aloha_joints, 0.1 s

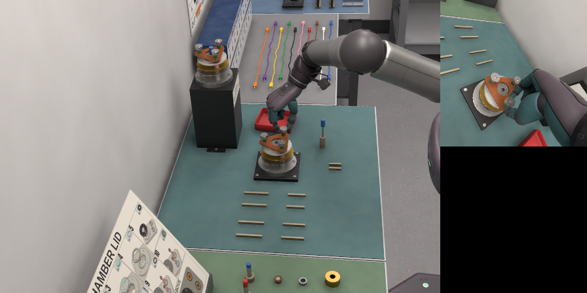R joints -23 59 -65 102 100 74 -114, 558 -87 127, 0 0 -100, 83 56 0, 8, tips 15 30 124, 16 62 126, 7 45 69, -10 42 62, -21 41 55. Torso joints 753. Base. Camera 308 1378 1180, 23 -77 -60, -97 -23 -8
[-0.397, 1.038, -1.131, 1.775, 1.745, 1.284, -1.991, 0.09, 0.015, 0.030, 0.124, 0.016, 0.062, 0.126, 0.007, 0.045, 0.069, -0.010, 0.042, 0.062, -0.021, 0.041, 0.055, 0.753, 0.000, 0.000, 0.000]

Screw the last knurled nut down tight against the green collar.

[-0.399, 1.037, -1.131, 1.777, 1.744, 1.284, -1.991, 0.14, 0.017, 0.026, 0.124, 0.015, 0.064, 0.125, 0.007, 0.044, 0.068, -0.010, 0.041, 0.062, -0.021, 0.041, 0.055, 0.753, 0.000, 0.000, 0.000]
